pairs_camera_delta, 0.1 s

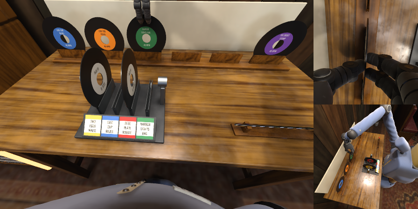R -47 -344 470, 0 64 77, -7 76 -64, 0, tips 0 -11 176, 15 8 178, -15 8 178. Base. Head 8 50. Camera 1116, 0 -64 -77

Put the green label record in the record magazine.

position x=+0 y=-11 z=-13 thumb thumb_x=+0 thumb_y=+13 thumb_z=-6 index index_x=+0 index_y=-10 index_z=-4 middle middle_x=+0 middle_y=-11 middle_z=-5
